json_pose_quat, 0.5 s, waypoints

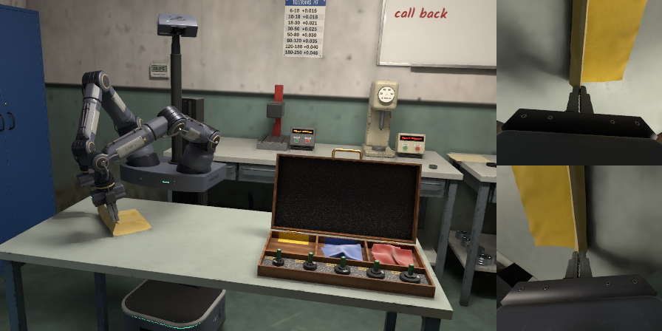R 449 -94 70, -17 13 -98, 77 -60 -22, 2. L 594 97 69, -17 13 -98, -77 60 21, 2. Base. Camera 1759 1027 636, -91 -33 -24, -35 94 3
{"right": {"position": [0.449, -0.094, 0.070], "rotation": [0.098, -0.893, -0.437, 0.047], "gripper": 0.002}, "left": {"position": [0.594, 0.097, 0.069], "rotation": [0.046, 0.437, -0.893, -0.095], "gripper": 0.002}, "base": [0.000, 0.000, 0.000]}

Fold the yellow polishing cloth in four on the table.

{"right": {"position": [0.424, -0.074, 0.066], "rotation": [0.122, -0.889, -0.437, 0.060], "gripper": 0.001}, "left": {"position": [0.566, 0.119, 0.065], "rotation": [0.058, 0.438, -0.889, -0.119], "gripper": 0.000}}
